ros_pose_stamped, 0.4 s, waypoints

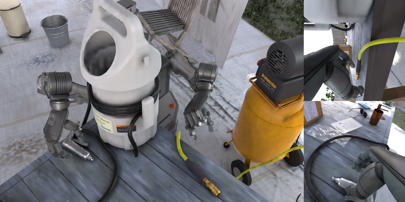R 365 -686 854, 26 21 -94, 14 -97 -18, 50, tips 18 22 148, 25 90 149, 5 90 149, -15 91 145, -32 93 130. L 672 -302 840, 74 -30 -60, 29 95 -11, 39, tips 18 -16 148, 18 -95 149, 7 -52 88, -12 -48 79, -25 -46 71. Camera 942 -898 1667, -46 51 -72, 74 67 0
right_pose: {position: {x: 0.3646, y: -0.6862, z: 0.8544}, orientation: {x: -0.983, y: -0.058, z: -0.141, w: 0.099}}
right_gripper: {position: 0.0501}
right_thumb: {thumb_x: 0.0179, thumb_y: 0.0218, thumb_z: 0.1479}
right_index: {index_x: 0.0249, index_y: 0.0898, index_z: 0.1493}
right_middle: {middle_x: 0.0049, middle_y: 0.0895, middle_z: 0.1491}
right_ring: {ring_x: -0.0147, ring_y: 0.0906, ring_z: 0.1448}
right_little: {little_x: -0.0323, little_y: 0.0928, little_z: 0.1298}
left_pose: {position: {x: 0.6721, y: -0.3024, z: 0.8401}, orientation: {x: 0.107, y: 0.889, z: -0.115, w: 0.430}}
left_gripper: {position: 0.0389}
left_thumb: {thumb_x: 0.0176, thumb_y: -0.0165, thumb_z: 0.1479}
left_index: {index_x: 0.0181, index_y: -0.0946, index_z: 0.1492}
left_middle: {middle_x: 0.0072, middle_y: -0.0517, middle_z: 0.0880}
left_ring: {ring_x: -0.0120, ring_y: -0.0477, ring_z: 0.0786}
left_little: {little_x: -0.0249, little_y: -0.0464, little_z: 0.0709}

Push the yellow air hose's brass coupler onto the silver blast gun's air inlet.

right_pose: {position: {x: 0.3751, y: -0.6739, z: 0.8223}, orientation: {x: -0.983, y: -0.059, z: -0.140, w: 0.099}}
right_gripper: {position: 0.0426}
right_thumb: {thumb_x: 0.0179, thumb_y: 0.0253, thumb_z: 0.1479}
right_index: {index_x: 0.0249, index_y: 0.0867, index_z: 0.1493}
right_middle: {middle_x: 0.0049, middle_y: 0.0878, middle_z: 0.1491}
right_ring: {ring_x: -0.0148, ring_y: 0.0887, ring_z: 0.1448}
right_little: {little_x: -0.0323, little_y: 0.0909, little_z: 0.1298}
left_pose: {position: {x: 0.6721, y: -0.3025, z: 0.8397}, orientation: {x: 0.107, y: 0.889, z: -0.115, w: 0.430}}
left_thumb: {thumb_x: 0.0177, thumb_y: -0.0166, thumb_z: 0.1479}
left_index: {index_x: 0.0181, index_y: -0.0947, index_z: 0.1492}
left_middle: {middle_x: 0.0072, middle_y: -0.0517, middle_z: 0.0879}
left_ring: {ring_x: -0.0121, ring_y: -0.0478, ring_z: 0.0784}
left_little: {little_x: -0.0243, little_y: -0.0464, little_z: 0.0710}
